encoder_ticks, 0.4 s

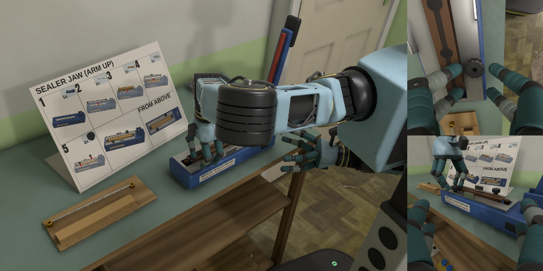R joints -29 11 -65 117 -68 -8 135, 205 196 93, 56 83 -2, 83 -56 1, 112, tips 19 -66 131, 19 66 131, -19 66 131, -19 -66 131. L joints 51 121 -69 136 -86 67 -153, 260 424 87, 0 0 -100, -99 -15 0, 33, tips 19 25 131, 19 -24 131, -19 -24 131, -19 24 131. Torso joints 655. Base. Camera -430 750 757, 71 -33 -62, -39 -92 4
1714,2171,1309,3383,1278,1962,3585,112,19,-66,131,19,66,131,-19,66,131,-19,-66,131,2630,3422,1261,3599,1066,2813,305,33,19,25,131,19,-24,131,-19,-24,131,-19,24,131,655,0,0,2048

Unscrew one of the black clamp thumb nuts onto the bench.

1714,2171,1309,3383,1278,1962,3585,112,19,-66,131,19,66,131,-19,66,131,-19,-66,131,2629,3421,1261,3599,1066,2812,307,21,19,18,132,19,-19,131,-19,-19,131,-19,19,131,655,0,0,2048
